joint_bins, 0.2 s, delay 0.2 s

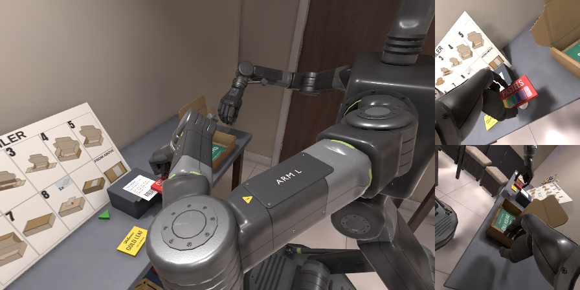R joints 55 48 -48 89 103 -77 -60, 472 -194 899, 0 14 -99, 2 99 14, 29, tips 15 25 124, 21 69 125, 4 69 125, -13 70 122, -27 72 109. L joints 77 63 -83 123 48 -71 66, 459 236 914, 0 0 -100, -100 1 0, 35, tips 15 -12 124, 15 -79 125, 6 -45 62, -10 -42 56, -22 -42 51. Torso joints 284. Base. Camera 97 631 1364, 40 -74 -55, -88 -48 1

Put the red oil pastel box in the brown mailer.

128 128 128 128 128 128 128 77 128 128 128 128 128 128 128 128 128 128 128 128 128 128 128 131 106 124 125 124 116 142 52 128 128 128 128 128 128 128 128 128 128 128 128 128 128 128 128 128 128 128
